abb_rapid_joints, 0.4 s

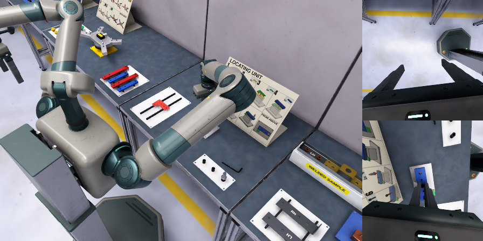R joints 128 26 -133 100 -57 64 171, 607 -170 130, 0 0 -100, -88 47 0, 12. L joints 128 20 49 122 47 90 25, 78 571 315, 0 0 -100, 0 -100 0, 128. Torso joints 630. Base. Camera -199 -664 1069, 53 43 -73, 63 -78 0
T_ROB_R: MoveAbsJ [128.5,25.7,-133.4,100.0,-56.9,64.2,171.4], vmax, fine, tool0;
T_ROB_R: g_MoveTo 11.8;
T_ROB_L: MoveAbsJ [128.0,19.6,48.7,121.8,46.7,90.3,25.1], vmax, fine, tool0;
T_ROB_L: g_MoveTo 128.0;
Set_torso [629.6];
Set_base [0.0,0.0,0.0];

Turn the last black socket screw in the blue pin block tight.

T_ROB_R: MoveAbsJ [124.8,28.2,-127.2,99.9,-61.5,68.7,140.0], vmax, fine, tool0;
T_ROB_R: g_MoveTo 21.8;
Set_base [0.1,0.0,0.0];
